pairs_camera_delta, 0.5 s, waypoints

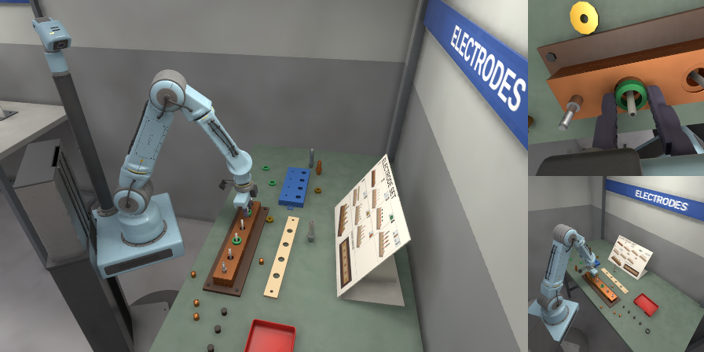R -58 116 1253, 13 83 54, -22 55 -80, 30. Base. Camera 1734, -1 -83 -56

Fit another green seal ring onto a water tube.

position x=+1 y=+6 z=+4 grip=-30 | base forward=+0 left=+0 turn_left=+0.0
